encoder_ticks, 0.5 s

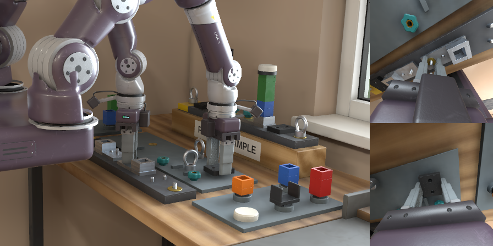R joints -5 38 19 95 0 29 11, 468 -154 31, 0 0 -100, -11 -99 0, 47. L joints -40 18 36 107 0 19 0, 304 -15 40, 0 0 -100, -65 -76 0, 22. Torso joints 650. Base. Camera -398 -1258 448, 56 80 -22, 83 -56 4
1990,2481,2261,3126,2044,2373,2178,47,1591,2252,2460,3269,2044,2260,2047,22,650,0,0,2048

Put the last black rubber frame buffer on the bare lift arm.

1990,2453,2250,3136,2045,2404,2177,37,1592,2253,2459,3269,2044,2260,2048,14,650,0,0,2048
